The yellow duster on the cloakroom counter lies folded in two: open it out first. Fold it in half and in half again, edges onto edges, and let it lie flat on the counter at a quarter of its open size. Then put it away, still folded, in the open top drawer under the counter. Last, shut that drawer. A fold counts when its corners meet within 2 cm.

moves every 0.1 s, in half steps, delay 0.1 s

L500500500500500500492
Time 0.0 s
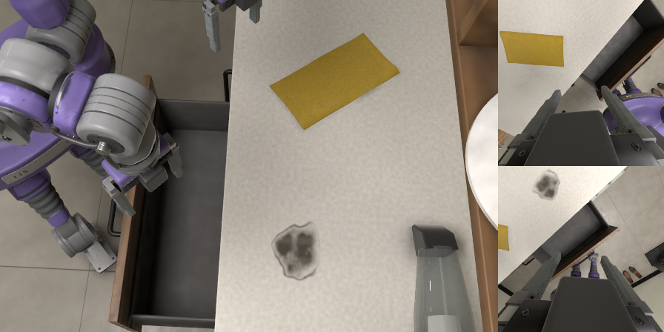C568 R468690318500600500426500433080e370642345 L498692392500600500426500433080e397638413

R493496491 L509516505500478500500
R484490480 L519540510500444500483
R477484470 L528554513500422500500
R476482468 L530558515500416500492
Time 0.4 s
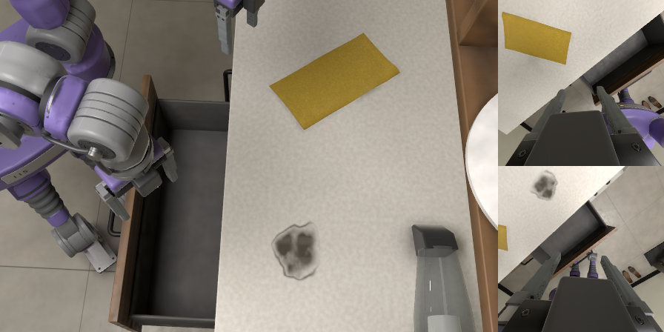C568 R466688315500600500426500433080e369642345 L501698393500600500447500415063e398638413

R476484468 L530558517500416500500
R474484469 L530558517500416500492
R474484469 L530558515500416500500
R474484469 L528558515500416500492
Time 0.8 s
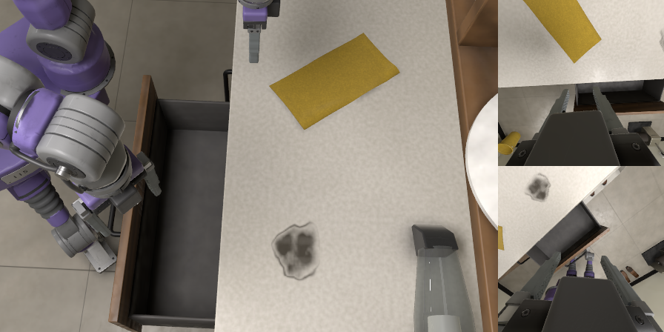C568 R460684308500600500426500433080e367642345 L507710396500600500507500400047e404638411

R474484469 L530558515500416500500
R474484469 L530558515500416500491
R476484468 L530558517500416500500
R476484468 L528558517502416500492
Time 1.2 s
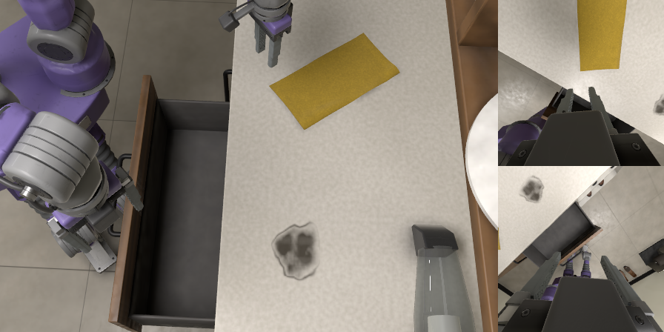C568 R455681301500600500426500433080e365641344 L514723400500600500564500423030e412638410

R476484468 L528558515502416500500
R474484469 L530556515500418500500
R482488478 L521540512500440500500
R493496491 L509518505500472500500
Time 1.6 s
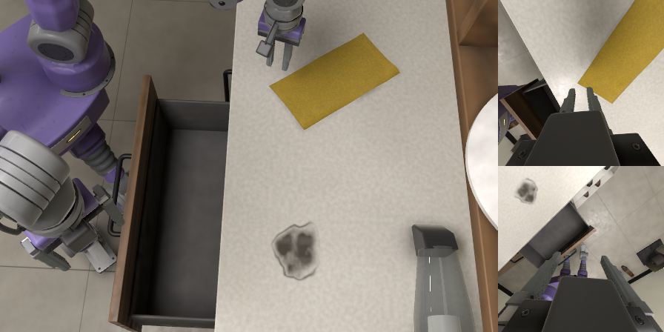C568 R450677294500600500426500433080e364641343 L520735403500600500596500473022e422639409

hold
R498500500
L500500500
L499520494
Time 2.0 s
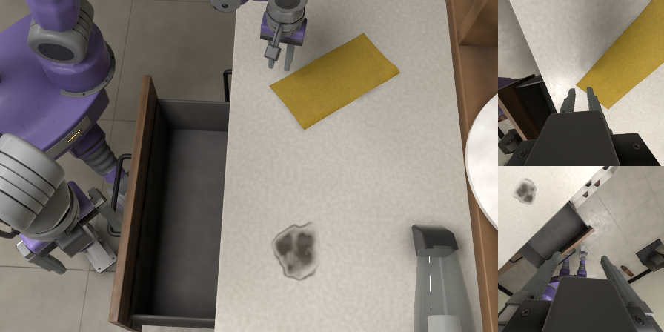C568 R449677294500600500426500433080e364641343 L520736403500600500598500480022e424639409

L499552486500500498500
L499564486
L499554492
L500538498
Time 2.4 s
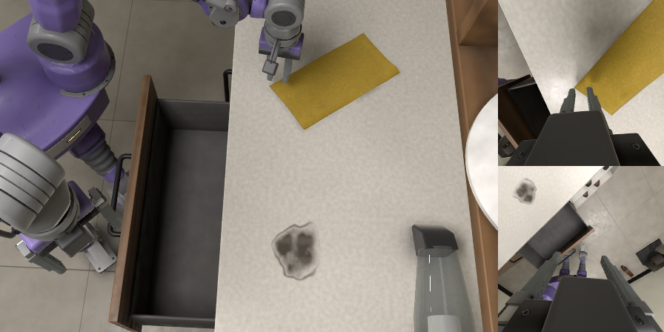C568 R449677294500600500426500433080e364641343 L520747401500600500598500480022e427640408

L500526500
L500516500
hold
hold
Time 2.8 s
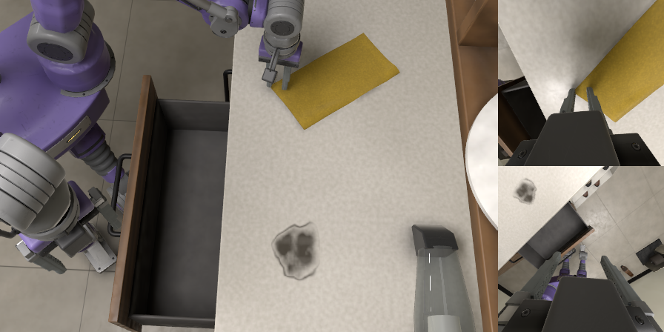C568 R449677294500600500426500433080e364641343 L520752401500600500598500480022e431641408

hold
L500502500
L500504500
hold
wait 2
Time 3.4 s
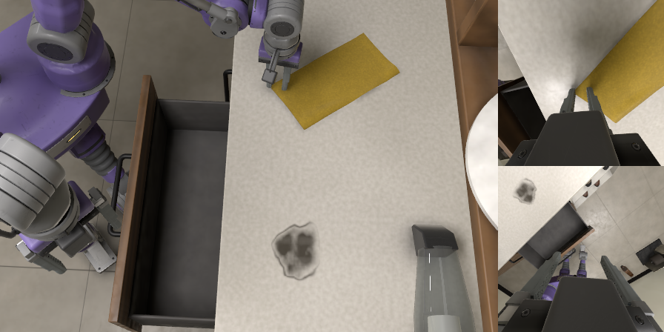C568 R449677294500600500426500433080e364641343 L520752401500600500598500480022e431641408

L500502500
L500504500
L500504500
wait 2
L500502500500500500492
hold
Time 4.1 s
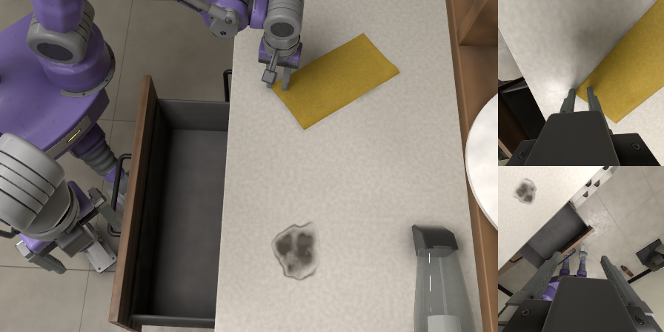C568 R449677294500600500426500433080e364641343 L520753401501600500598499480022e431641408

L500502500500500500492
hold
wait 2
L500502500500500500494
hold
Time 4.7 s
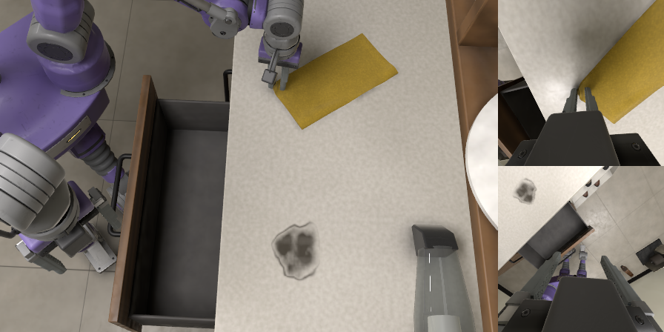C568 R449677294500600500426500433080e364641343 L520753401501600500598499480014e431641408

hold
hold
L500502500500500500495
hold
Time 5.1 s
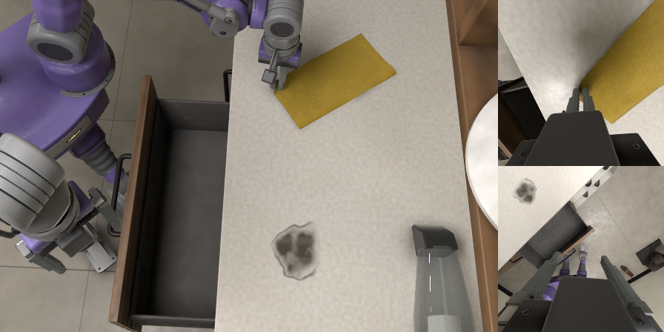C568 R449677294500600500426500433080e364641343 L520753401501600500598499480002e431641408

hold
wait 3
L506498499500500504500
L514488500503500508500
L520480500503500512500
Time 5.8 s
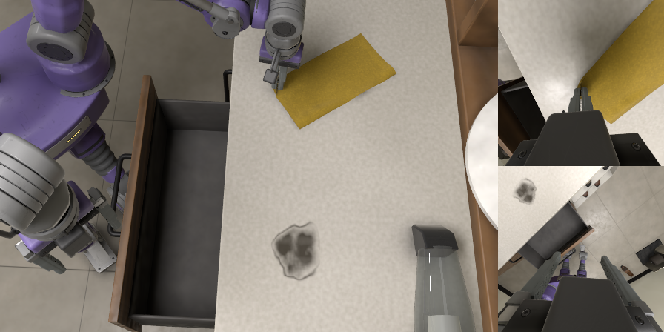C568 R449677294500600500426500433080e364641343 L521752401499600500598501480002e432641408

L522478500503500514500
L516482500501500512500
hold
hold
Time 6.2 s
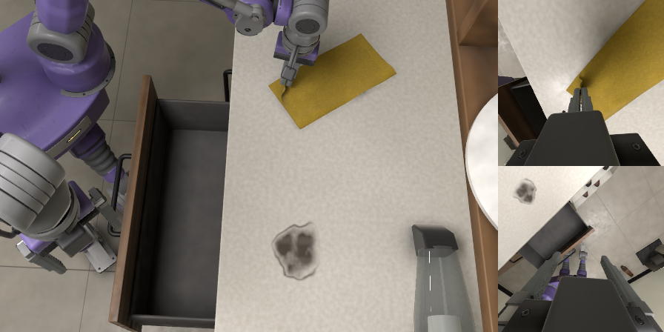C568 R449677294500600500426500433080e364641343 L525748401491600502598510480002e437643407

hold
hold
hold
hold
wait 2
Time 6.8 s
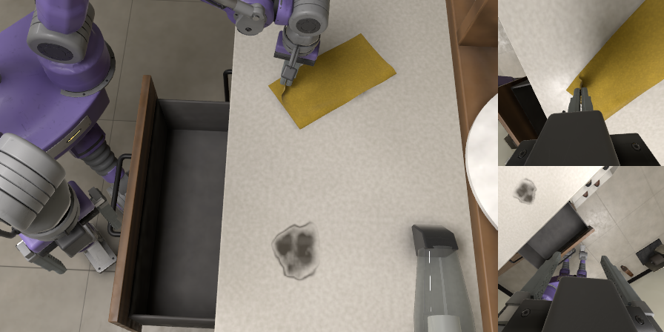C568 R449677294500600500426500433080e364641343 L524748401491600502598510480002e438643407

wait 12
L534490498503500510500
L568482495506500519500
L583482487506500521500
L580486481504500520500
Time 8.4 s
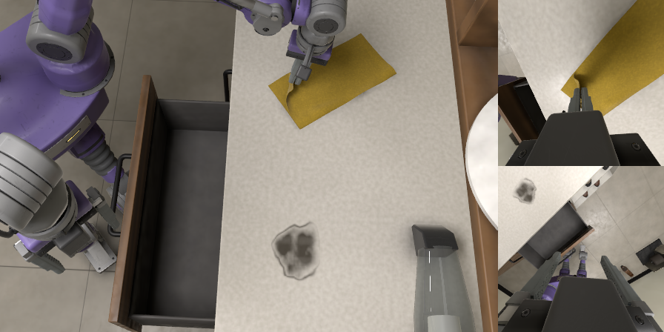C568 R449677294500600500426500433080e364641343 L531746401484599504597517480002e446647407

L576488476504500520500
L575490470504502520500
L574492462506506519500
L568496455508514517500
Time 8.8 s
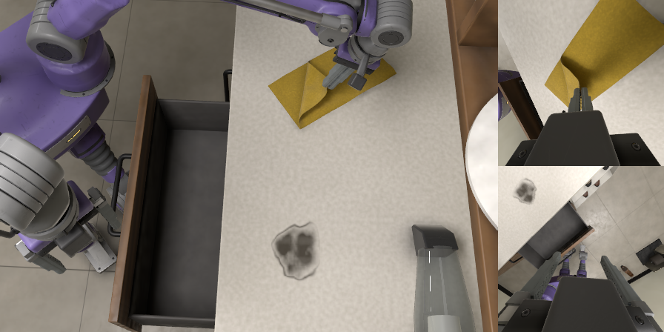C568 R449677294500600500426500433080e364641343 L548743396469595507593532481002e467662404

L549498448510532515500
L532500444511552513500
L520500442515562510500
L512502442517564506500
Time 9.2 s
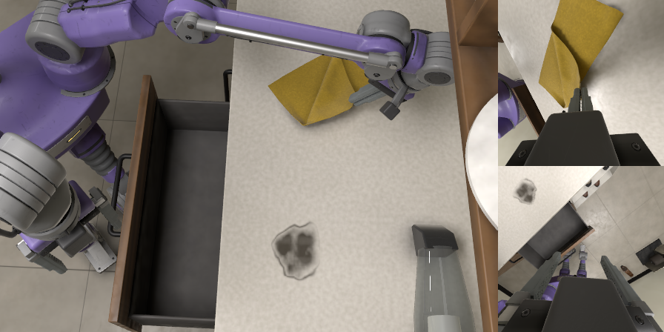C568 R449677294500600500426500433080e364641343 L560742385461589522582545463002e483686396

L506504443517564504500
L502506443518564502500
L496508442518564500500
L490508443518562496500
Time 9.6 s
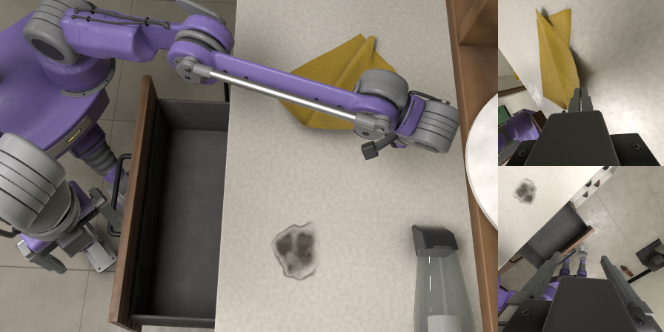C568 R449677294500600500426500433080e364641343 L561743373475583549555554436002e482694384

L482508448515562494500
L476510448515564492500
L471514451511564491500
L467518453509564489500
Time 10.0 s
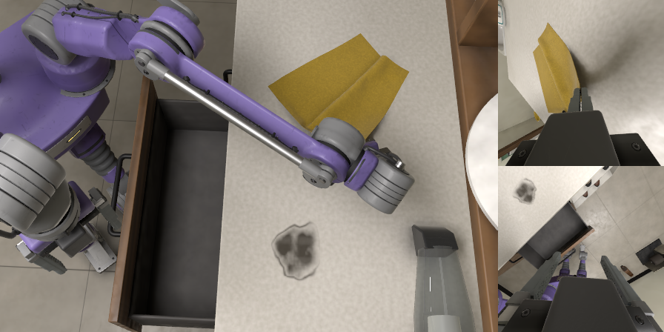C568 R449677294500600500426500433080e364641343 L558745361506577564524561425002e469678376

L461520458505564487500
L462518462503560490510
L476508478501536494500
L494498497500512498518
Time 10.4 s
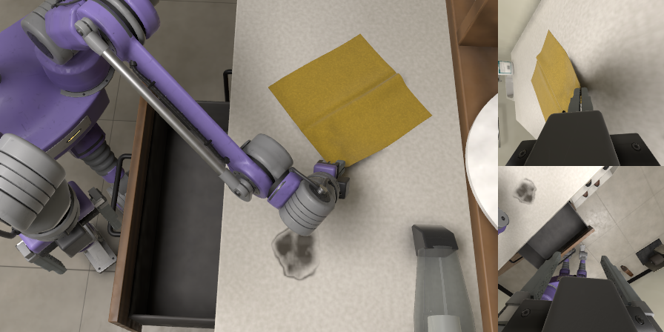C568 R449677294500600500426500433080e364641343 L550749351541571557493565424002e454662377

L503496506
L503496508
L501496506
hold
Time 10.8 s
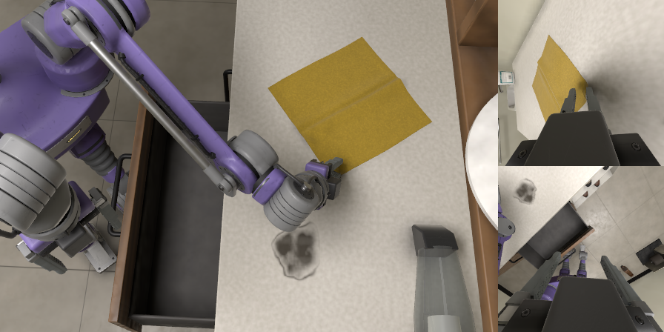C568 R449677294500600500426500433080e364641343 L550748352545571554489565424020e452660379

hold
hold
L489470487487498511503
L475444475472496523506
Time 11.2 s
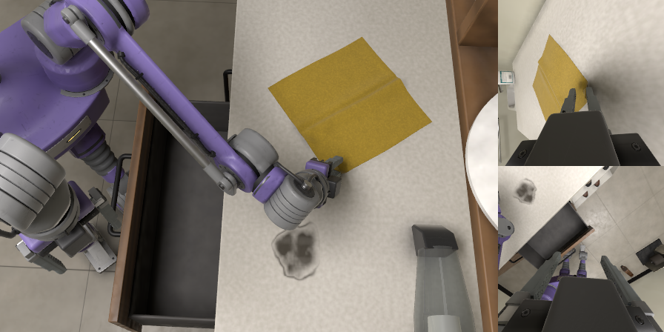C568 R449677294500600500426500433080e364641343 L550748352545571554489565424020e452660379

L476450484453496535500
L486470498441494547504
L492478503437494549500
L494480501442494544500
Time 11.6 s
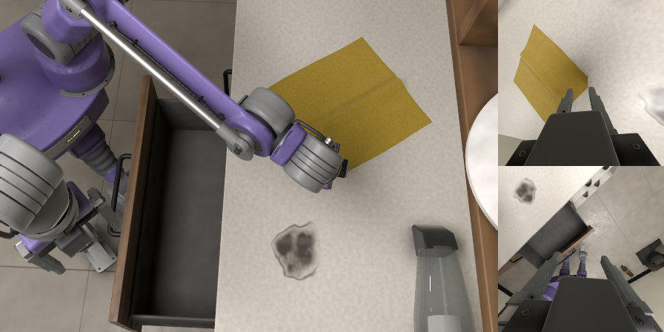C568 R449677294500600500426500433080e364641343 L545739349523593530480534408030e449653387

L496486498461496528500
L498492498479498514500
hold
hold
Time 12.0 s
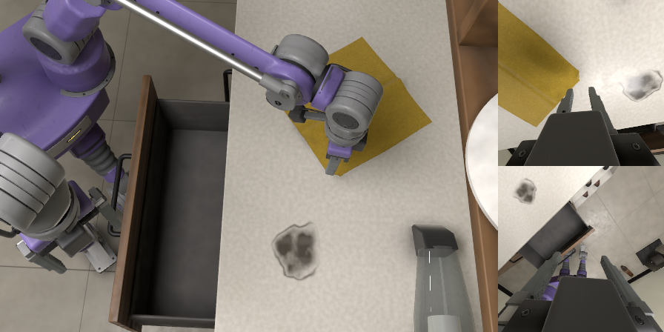C568 R449677294500600500426500433080e364641343 L544735349501600501479501402030e452653393

hold
hold
L515534506500504500500
L529564509500506500500
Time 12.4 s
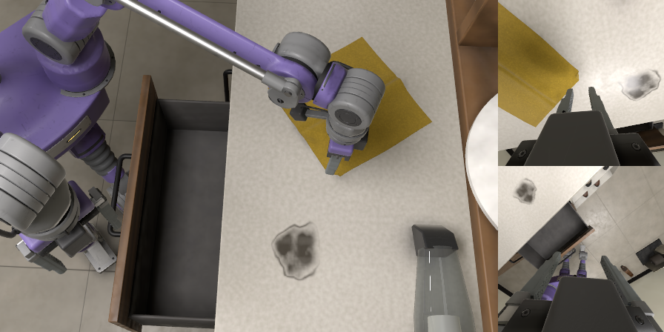C568 R449677294500600500426500433080e364641343 L544736349500600500478500402030e452653393

L527570509
L517558506500502500500
L506542503
L500528500
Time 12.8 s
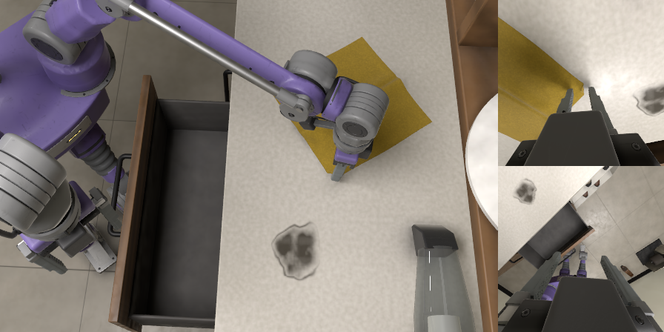C568 R449677294500600500426500433080e364641343 L549750351500600500476500403030e458658391

L500514500
L500506500
hold
L500500500500500500493
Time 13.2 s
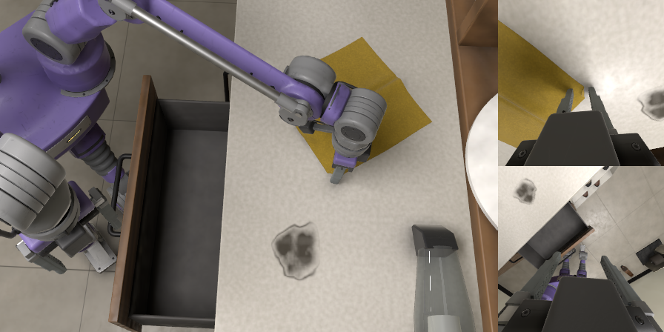C568 R449677294500600500426500433080e364641343 L549753351500600500476500403030e459659391

hold
hold
hold
L500500500500500500492
